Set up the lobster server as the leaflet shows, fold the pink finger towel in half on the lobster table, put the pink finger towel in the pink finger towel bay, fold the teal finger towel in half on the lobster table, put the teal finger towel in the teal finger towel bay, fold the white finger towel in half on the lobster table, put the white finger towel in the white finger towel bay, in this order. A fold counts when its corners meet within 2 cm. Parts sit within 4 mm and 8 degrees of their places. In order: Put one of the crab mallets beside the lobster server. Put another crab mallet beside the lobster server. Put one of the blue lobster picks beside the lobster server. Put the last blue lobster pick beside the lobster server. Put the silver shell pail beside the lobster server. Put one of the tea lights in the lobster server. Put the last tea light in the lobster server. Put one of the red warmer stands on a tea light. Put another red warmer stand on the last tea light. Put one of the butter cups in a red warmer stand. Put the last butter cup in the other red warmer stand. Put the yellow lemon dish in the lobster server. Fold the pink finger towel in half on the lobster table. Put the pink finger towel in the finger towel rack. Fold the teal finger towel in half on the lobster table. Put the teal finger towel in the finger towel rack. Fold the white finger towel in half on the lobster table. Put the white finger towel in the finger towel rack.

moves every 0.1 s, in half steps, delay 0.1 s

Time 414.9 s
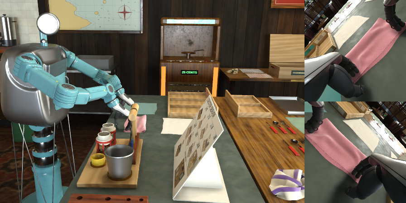C517 R459647613487599501599513500035t515521624i521572625m504572625e405586549 L461647662488599501401488510037t515479624i521427626m504428626e412603731

L489506501i500502499
hold
Ri499500500
Lm500500501
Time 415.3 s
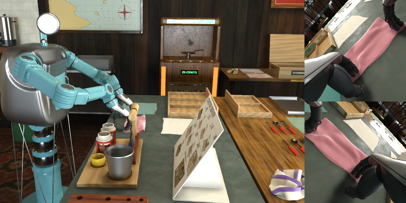C517 R458647613487599501599513500035t515521624i521572625m504572626e405586549 L459647662488599501401488510037t515479624i521427625m504428625e412603731

Li499502500
hold
R497504497 L498502501
R497496497 L499494502
R499484498 L500484500
R502468501i500501500m499500500 L502468499
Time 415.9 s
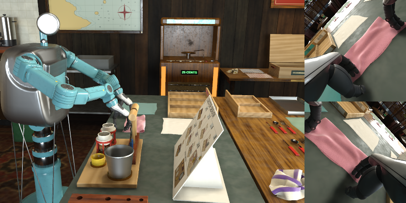C517 R457646613486599501599514500035t515521624i521572625m504572626e405585548 L459646662488599502401487510036t515479624i521429625m504428626e412602731

R506458502m500500499 L506458500i501499501
R518460501499498498500 L517458499501500498500
R532466499499498496500 L528466498499498496500
R540478500500498494500 L537478497500498494500
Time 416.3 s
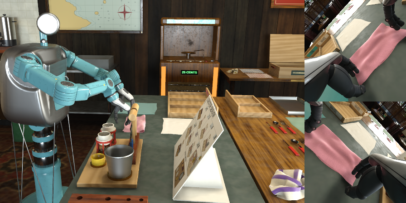C517 R461638613488599500599512500036t515521624i521573625m504572625e406581549 L462638662489599501401489510037t515479624i521428626m504428626e415599730

R544486501500498492500 L542488498500498492500
R546494500500498492500 L545494497500498492500
R546496500500498494500e510492514 L547496498498498493500
R546498500500496494500e512492516 L547498498498498493500
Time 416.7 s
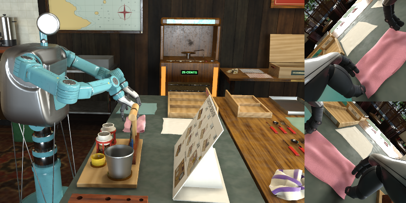C517 R471636613493600500600507502036t515521624i521573625m504572625e409580552 L472636661494600501401494508037t515479624i521428626m504428626e417597727

R546498500500496492500e510496516 L546498500499498491500
R548498500500498492500 L545498497500498492500
R546496500500498492500 L543496496500496492500
R540496500500498492500 L540496500499496491500
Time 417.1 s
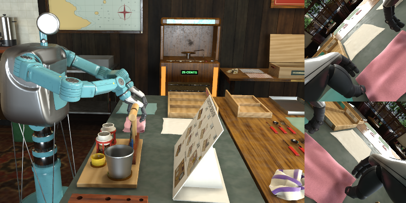C517 R481635613498600500600502504036t515521624i521573625m504572625e411580555 L482635660499600501400499506037t515479624i521428626m504428626e419595724

R534498500500498494500 L534496500
R525498499499498496500 L523498501499500496500
R517498499 L517500499
R509500499501500498500
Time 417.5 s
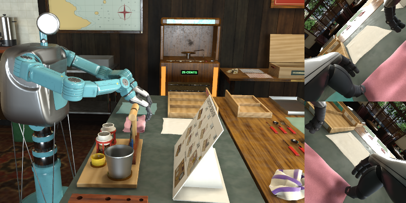C517 R487635613501600500600499506036t515521624i521573625m504572625e412580558 L488635660503600500400503505037t515479624i521428626m504428626e419595722

hold
hold
hold
R504506501t500497500i500503500m500503500 L506506502501498498500t500502500i500497499m500497499
R508514500501500498500t500492500i500508500m500508500 L510512501t500507500i500492499m500492499
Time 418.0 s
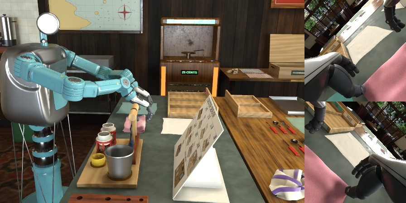C517 R487635613501600500600499505036t515521624i521573625m504572625e412580558 L488635660503600500400503505037t515479624i521428626m504428626e419595721

R513522500i500507500 L515522500t500507500m500492500e502500494
R517528499501500498500 L516528501499500498500e500502494
R517532499499500498500 L516530503
R513534500 L512532502
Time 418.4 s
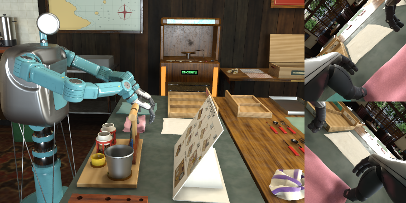C517 R491640613503600501600497505051t515514624i521580625m504580625e413583561 L491640661504600500400504504051t515486624i522420625m504420625e419595720

R506530500501498498500 L506530500500498500500
R504526499 L502526499
R502520499 L500520500
R500514500 L500514500
